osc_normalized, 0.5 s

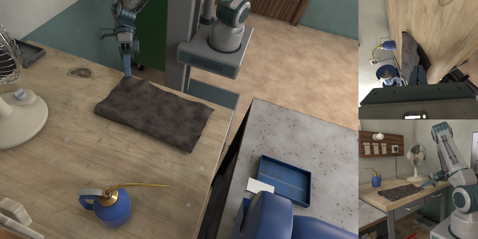R -186 -462 38, 43 -74 -52, -26 45 -85, 2. Camera 162 -979 590, -16 59 -79, 93 36 8

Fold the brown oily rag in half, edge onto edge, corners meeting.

[-0.016, 0.028, -0.019, 0.000, 0.000, 0.000, 0.68]
